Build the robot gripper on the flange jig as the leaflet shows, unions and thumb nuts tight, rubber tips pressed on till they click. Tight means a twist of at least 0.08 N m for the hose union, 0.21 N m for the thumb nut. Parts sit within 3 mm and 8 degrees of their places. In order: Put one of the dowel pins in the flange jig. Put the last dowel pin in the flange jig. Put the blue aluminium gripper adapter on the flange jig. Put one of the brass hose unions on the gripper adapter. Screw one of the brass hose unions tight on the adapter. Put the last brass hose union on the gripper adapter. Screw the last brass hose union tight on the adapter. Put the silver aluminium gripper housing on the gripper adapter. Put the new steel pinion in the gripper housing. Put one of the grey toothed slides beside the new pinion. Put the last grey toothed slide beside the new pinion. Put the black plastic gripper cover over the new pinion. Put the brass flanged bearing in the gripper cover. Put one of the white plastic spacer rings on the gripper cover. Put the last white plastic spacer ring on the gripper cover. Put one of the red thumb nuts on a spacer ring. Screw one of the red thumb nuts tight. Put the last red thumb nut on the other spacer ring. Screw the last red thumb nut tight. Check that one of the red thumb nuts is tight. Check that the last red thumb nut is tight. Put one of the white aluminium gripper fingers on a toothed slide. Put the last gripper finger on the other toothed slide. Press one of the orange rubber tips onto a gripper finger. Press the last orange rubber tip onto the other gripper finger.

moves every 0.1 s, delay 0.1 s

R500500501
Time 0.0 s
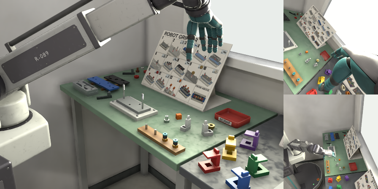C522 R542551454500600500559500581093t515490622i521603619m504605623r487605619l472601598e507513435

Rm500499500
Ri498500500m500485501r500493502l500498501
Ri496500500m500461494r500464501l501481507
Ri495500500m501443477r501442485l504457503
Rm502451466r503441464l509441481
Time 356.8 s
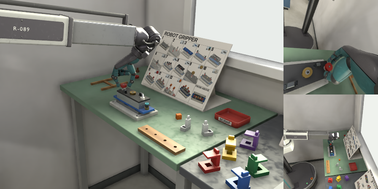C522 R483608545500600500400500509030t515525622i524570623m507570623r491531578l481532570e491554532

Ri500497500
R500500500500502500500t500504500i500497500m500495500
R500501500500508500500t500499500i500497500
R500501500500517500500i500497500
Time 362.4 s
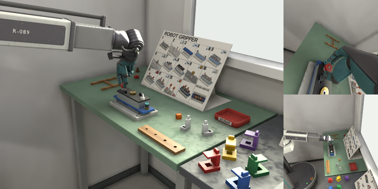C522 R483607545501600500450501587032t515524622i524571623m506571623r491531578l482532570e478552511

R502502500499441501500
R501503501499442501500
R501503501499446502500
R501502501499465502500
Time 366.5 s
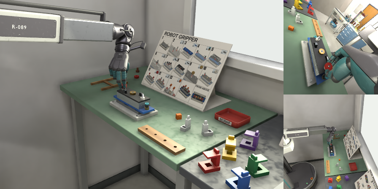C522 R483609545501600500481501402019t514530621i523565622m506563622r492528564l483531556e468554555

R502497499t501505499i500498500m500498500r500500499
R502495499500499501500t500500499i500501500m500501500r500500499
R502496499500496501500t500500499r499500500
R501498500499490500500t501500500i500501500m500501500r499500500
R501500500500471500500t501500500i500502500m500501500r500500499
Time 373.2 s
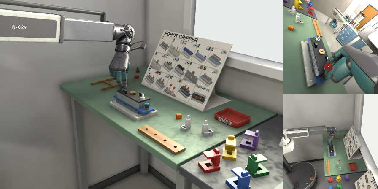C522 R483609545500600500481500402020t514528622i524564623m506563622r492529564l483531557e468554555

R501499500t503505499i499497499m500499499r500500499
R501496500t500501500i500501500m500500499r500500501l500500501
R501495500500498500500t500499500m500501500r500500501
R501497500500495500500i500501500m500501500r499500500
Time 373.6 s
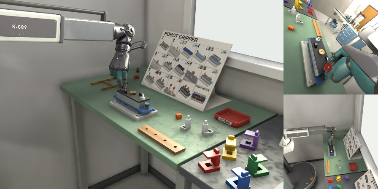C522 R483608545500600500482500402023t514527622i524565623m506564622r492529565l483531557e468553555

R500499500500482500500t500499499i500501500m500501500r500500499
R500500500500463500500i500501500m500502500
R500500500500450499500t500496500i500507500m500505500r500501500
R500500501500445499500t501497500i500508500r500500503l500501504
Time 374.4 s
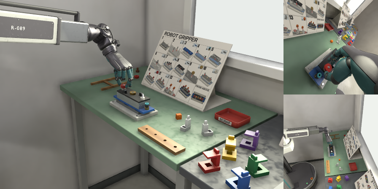C522 R484608545499600500589501455032t515524622i524571623m506571623r492530574l482531566e442552536

R500500501501445499500
R500501500501445499500r500501502l500501502
R499503499501446500500l500501502
R500503499502451500500
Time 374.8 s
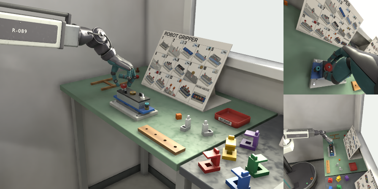C522 R483608545499600499594502534032t515524622i524571623m506571623r491531577l482532569e441552517

R501502500502458499500
R502500501502475499500l500500501
R502500501502491500500
Rl500500501
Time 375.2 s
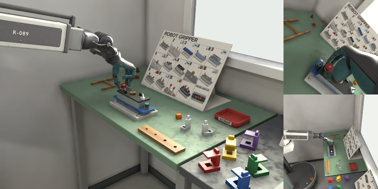C522 R483609545500600500573500568032t515524622i524571623m506571623r492531578l482532570e446553509

hold
Rt500502500i500499500m500498500
R501501500499501500500t500505500i500496500m500495500
hold
R501501500t500504500i500496500m501495500
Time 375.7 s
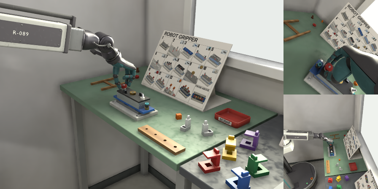C522 R483609545500600500574500567026t515527622i524569623m506568623r492531578l482532570e446553509

Rt500499500i500496500m501496500
R501500500500501500500i500496500m500497500
R501500500500503500500t501506499i499499500m500497499
R501501500500509500500t502515496i499495499m499493497r500499496l501499497
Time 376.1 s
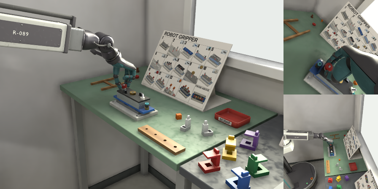C522 R483609545500600500575500566023t515526622i524565623m506564623r492531578l482532570e446553509

R501501500500518500500t502516495i499494498m499493497l502499496
R500501500500530500500t502516495i499493498m499492497r500499496
R500501501500541500500t503518494i499492498m500492497r500499496l502500496
R501501501499546500500t505519493i498491498m500490496r500499496l501499496
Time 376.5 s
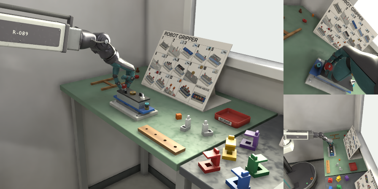C522 R483609545499600500592500538019t512530621i524564622m506564623r492530574l483531566e441553516

R502500500499548500500t507521492i498490497m500488495r500499496l501499496
R502500500499549499500t509521492r500499496l501499496
R501501501499549499500m499490495r500499496
R501501503499550500500t513519493m500494497r500499496l500500498
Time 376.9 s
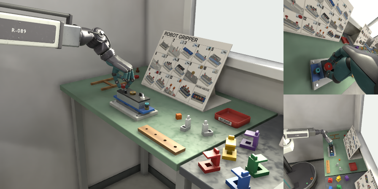C522 R483609544500600501592500461016t508531621i524563622m506560621r492529569l484530560e441554533

R502501503499549500500i498492498m500495498r500499496l500501498
R502501503499549500500t514518494r500500496
R502500502500546500500t515518494l500501499
R503500503500529501500t509515495i499493498
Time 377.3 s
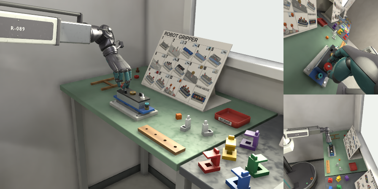C522 R483609544501600501545500411013t507533620i523563622m506559621r492528565l483531557e451555548

R504500503499511501500t510513496i500494499r500501497
Rt511509497i500495499m500497499
Rt512507498i499496499
Rt509505499i499497499m500498499r500500499
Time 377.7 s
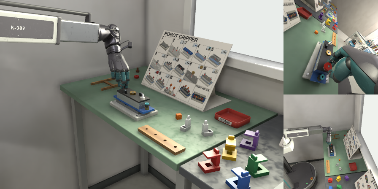C522 R483609544500600499537499407012t505534619i523563622m506560621r492529564l483531556e453555550

R505497503t503502500i500499500m500499500r499500500
R505494504501499500500t500501500i501500500m500500499r500500501
R504495503501497500500t501500500i500501500m500500499
R503497502500491500500t502500500m500499499
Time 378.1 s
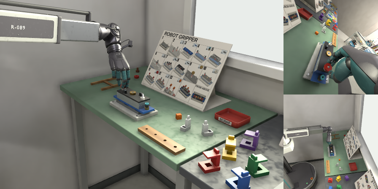C522 R484608545500600500540500408017t502532620i524565622m506563622r492529565l483531557e453553550

R502499501500476500500i500501500m500499499r500500499
R501501501500462500500t503498499i500503500m500501499
R500501501500455500500t506493500i500507500m500506500r500500503l500500504
R501501501501453500500t509492501m500508501r499500503
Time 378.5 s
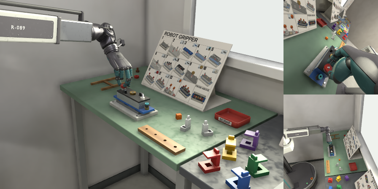C522 R484608545500600500577500436023t506529619i524568622m506565621r493529565l483531558e445553541

R501502500501453500500t509494502m500507501r499501509l500500508
R500502500501453500500i500500501m500503501l500499507
R500502500501454500500t502500501r500502506l500501507
R500503500501457500500t501501501i500499500r500501503l500501506
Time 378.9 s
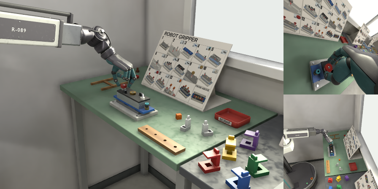C522 R484608545499600500600501501033t514523621i524571623m506572623r492530575l482531566e440553524

R501502499501473499500r500501503l500502504
hold
R501500500501499500500
Rl500500501
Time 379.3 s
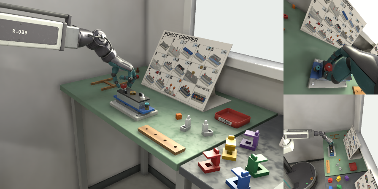C522 R484609545500600500597500524032t515524622i524571623m506572623r492531578l482532570e440553518

Rt500502500i500499500m500499500
R500500500t500505500i500496500m500495500
Rt500505500
Rt501500500i500496500m500495500
R501500500500501501500i500496500m500495500
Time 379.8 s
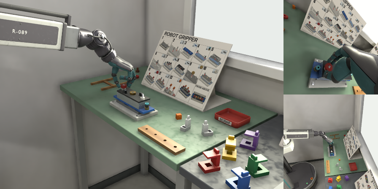C522 R483609545500600500597500524025t515527622i524567623m506567623r492531578l482532570e440553518

Ri500496500
R501501500500502500500t501511497i500497499m500497498r500500499l501500500
R500501500500508500500t502523492i499492498m499492496r500499496l501499497
R500501500500517500500t503531487i498487496m499487494l502499496
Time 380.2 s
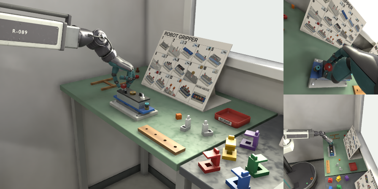C522 R483609545500600501598500521021t515528622i524564623m506564622r492531578l482532570e440553519

R501501501499534500500t503528488r500499496l502499496
R501501501499550501500t503524491i498489497m500488495r500499496l502500496
R501501500499557500500t505519494i498492498m500489496r500499496l501499496
R501501499499559500500t509520493i498491498m500488495r500499496l501499496
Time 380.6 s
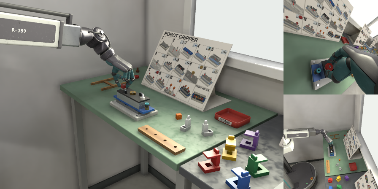C522 R483609545499600501594501465018t510531621i525562622m506565622r492530573l484531564e441553535

R501501499499558500500t511520493i497492498r500499496l501499496
R501500501499554501500t512520493i498491497m499491496r500499496
R502500502499534501500t514517494m499493497r500499496
R503500502499514501500t516514495m500496498r500499496l500501499
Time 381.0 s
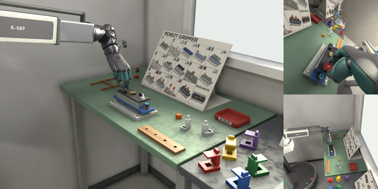C522 R483609544500600500541500409014t507533620i524564623m506560621r492529569l484530559e453554550

Rt517513496i498491498m500498500r500500496l500501499
Rt516512496m500499500l500501499
Rt511509498i498494499m500499500
R504500503t504503499i500498499m500499499r500500501
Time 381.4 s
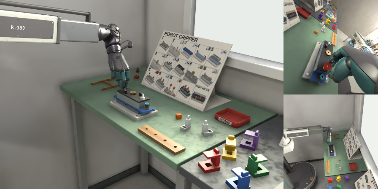C522 R482609544500600499536499407014t507533620i524564623m506560621r492528566l483531557e454554551

R504499503t500499500i501500500m500500499l500500501
R504498502501499500500i501500500
R503497502i500501500m500500499
R502497501t502500500m500500499
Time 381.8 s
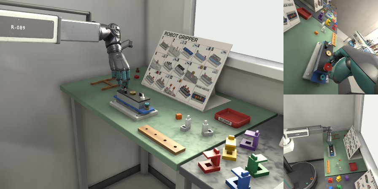C522 R483608545500600500536500407019t504530620i524565623m506562621r492528567l483531558e454553551

R502498501t503499500i500503500m500502500
R501498501t505493500i500506500m500507501r500500503l500500504
R501496501t508492501i500506500m500508502l500500505
R500493500t507495501r499500503l499501508
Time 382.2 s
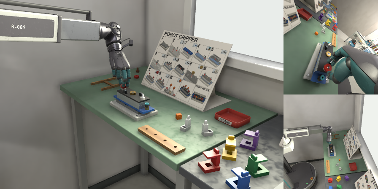C522 R484607545500600500537500407027t509526621i524570623m506567621r492528569l483530560e454552551

R500491500m500503501r499501503l500501505
R500494500r499501503
Rm500501500r500501503l500501502
Rm500501500r500501503l500501502
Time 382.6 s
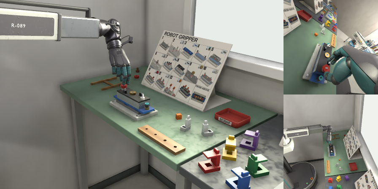C522 R483604545500600500537500407034t514522622i524572623m506571623r492530575l482532566e454550551

Rr500501503l500501502
R501498501r500502503l500501504
R500490500
R500484499l500500502
R500487500l500500501
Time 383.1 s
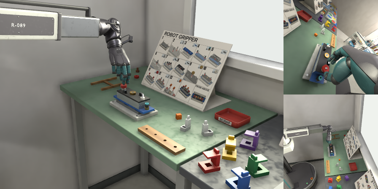C522 R483601545500600500537500407034t514522622i524572623m506572623r492532578l482532570e454547550

Rl500500501
R501500500
hold
hold
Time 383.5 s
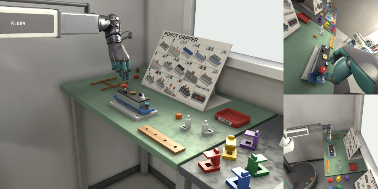C522 R483599545500600500537500407034t514522622i524572623m506572623r492532578l482532570e454546550

B508497500
B520492500
B527490500
B523492500
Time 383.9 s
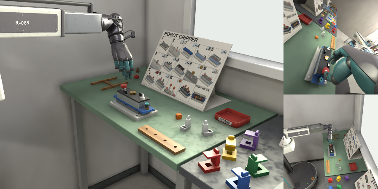C522 R491600550500600500537500407034t514522622i524572623m506572623r492532578l482532570e460546555

B512496500
hold
hold
hold
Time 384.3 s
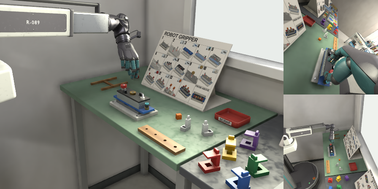C522 R492599550500600500537500407034t514522622i524572623m506572623r492532578l482532570e462546556

hold
R502502513500496500500t501497500i500503500m500504500
R502502526500490500500
R502504537500484500500
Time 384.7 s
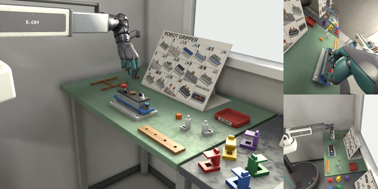C522 R493600558500600500546500411040t515520622i524575623m506575623r492532578l482532570e462546560

R503505543500479500500
R503504544500475500500
R503503542501473500500
R503503541501472500500
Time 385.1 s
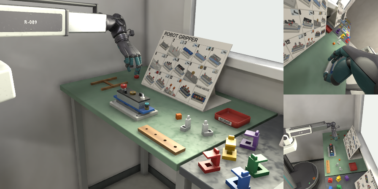C522 R493601574500600499571500430041t515520622i524575623m506576623r492532578l482532570e457548571

R503503540501472500500
R503503539501472499500
R503504537501472499500
R502504538501471500500
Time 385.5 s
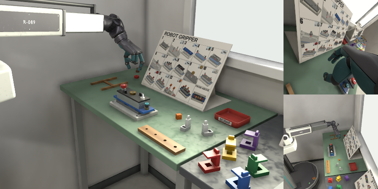C522 R495603591500600499593500464041t515520622i524575623m506576623r492532578l482532570e454549577

R502503538501472500500
R503503537501472500500
R503504536501472500500
R504505537501472500500
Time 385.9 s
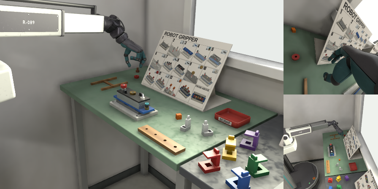C522 R496605609500600499599500511041t515520622i524575623m506576623r492532578l482532570e455551581

R504505538502472500500
R504506538502474500500
R504508538501476500500
R503512537501479500500
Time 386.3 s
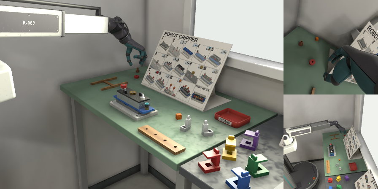C522 R497607624500600499591500542041t515520622i524575623m506576623r492532578l482532570e460553588

R503515532501482500500
R502518521501488500500
R501519511501493500500
R500513504
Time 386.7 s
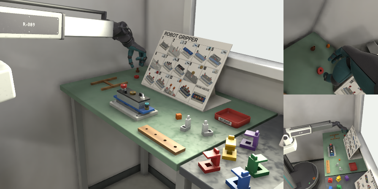C522 R497615634501600499581500559041t515520622i524575623m506576623r492532578l482532570e464560594

R501505500501499501500
hold
hold
R499510498
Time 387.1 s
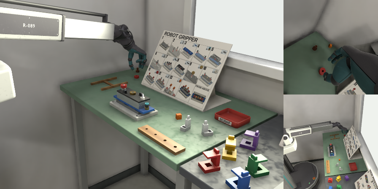C522 R497616634500600500580500560041t515520622i524575623m506576623r492532578l482532570e464561594

R499520497501499500500
R500523498
R501521499500500500500
R501517499
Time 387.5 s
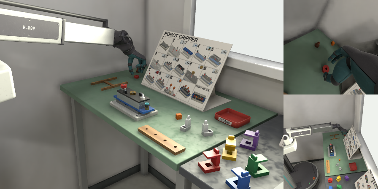C522 R497625633500600500580500560041t515520622i524575623m506576623r492532578l482532570e464569593

R501512499
R501507499
hold
hold
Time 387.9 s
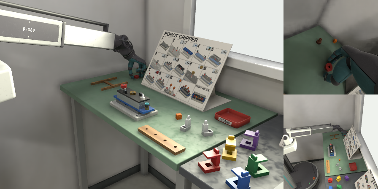C522 R497628633500600500580500560041t515520622i524575623m506576623r492532578l482532570e464572593

hold
Rt500504500i500498500m500497500
Rt500505500i500496500m500496500
Rm500496500
Rt500504500i500497500m500496500
Rt500503500i500497500m500496500
